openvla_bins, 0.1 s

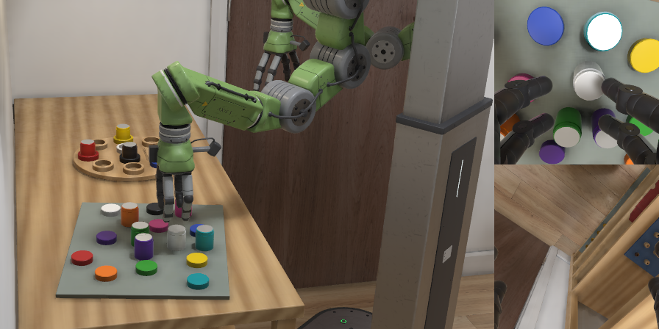R 84 -222 2255, -5 92 39, -60 28 -75, 126, tips 18 -74 147, 18 74 147, -18 74 147, -18 -74 147. L -145 86 1623, -5 92 40, 25 40 -88, 40, tips 18 28 146, 18 -28 147, -18 -28 147, -18 28 147. Base. Camera 802, 5 -92 -39

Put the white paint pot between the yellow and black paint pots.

128 128 128 128 128 128 255 128 128 128 128 128 128 128 128 128 128 128 128 128 132 128 128 128 128 81 128 128 128 128 128 128 128 128 128 128 128 128 128 128 128
